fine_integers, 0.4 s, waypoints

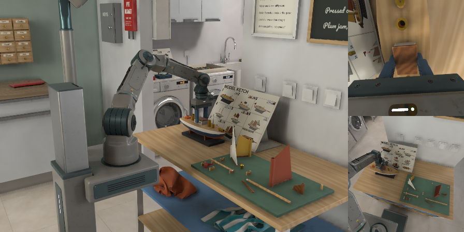R 633 204 106, 1 1 -100, -100 -3 -1, 45. Camera -511 -1269 671, 53 80 -28, 84 -55 0
63331,20413,10625,-22401,21801,-22,4475

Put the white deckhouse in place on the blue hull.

63383,20425,10763,-22408,21809,-2,3476
